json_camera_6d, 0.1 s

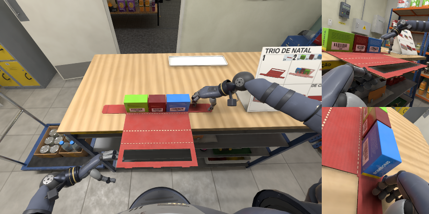R 210 -3 680, 0 61 79, -91 -33 24, 59, tips 15 10 124, 21 84 126, 4 84 126, -13 85 122, -27 86 109. L -180 256 550, 86 39 32, -36 92 -17, 73, tips 15 -3 124, 21 -91 125, 4 -91 125, -12 -92 121, -27 -91 109. Base. Head -5 52. Camera 1457, 0 -61 -79
{"right": {"position": [0.210, -0.003, 0.680], "rotation": [-0.407, 0.724, -0.556, -0.913, -0.326, 0.245], "gripper": 0.059, "thumb": [0.015, 0.010, 0.124], "index": [0.021, 0.084, 0.126], "middle": [0.004, 0.084, 0.126], "ring": [-0.013, 0.085, 0.122], "little": [-0.027, 0.086, 0.109]}, "left": {"position": [-0.180, 0.256, 0.550], "rotation": [0.363, -0.034, -0.931, -0.356, 0.919, -0.172], "gripper": 0.073, "thumb": [0.015, -0.003, 0.124], "index": [0.021, -0.091, 0.125], "middle": [0.004, -0.091, 0.125], "ring": [-0.012, -0.092, 0.121], "little": [-0.027, -0.091, 0.109]}, "base": [0.000, 0.000, 0.000], "head": [-0.082, 0.915]}

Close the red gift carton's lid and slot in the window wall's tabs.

{"right": {"position": [0.210, 0.001, 0.683], "rotation": [-0.408, 0.726, -0.554, -0.913, -0.321, 0.252], "gripper": 0.059, "thumb": [0.015, 0.010, 0.124], "index": [0.021, 0.084, 0.126], "middle": [0.004, 0.084, 0.126], "ring": [-0.013, 0.084, 0.122], "little": [-0.027, 0.087, 0.109]}, "left": {"position": [-0.182, 0.231, 0.514], "rotation": [0.372, 0.116, -0.921, -0.409, 0.911, -0.050], "gripper": 0.075, "thumb": [0.015, -0.003, 0.124], "index": [0.021, -0.092, 0.125], "middle": [0.004, -0.092, 0.125], "ring": [-0.012, -0.092, 0.121], "little": [-0.027, -0.094, 0.108]}, "base": [0.000, 0.000, -0.001], "head": [-0.082, 0.915]}
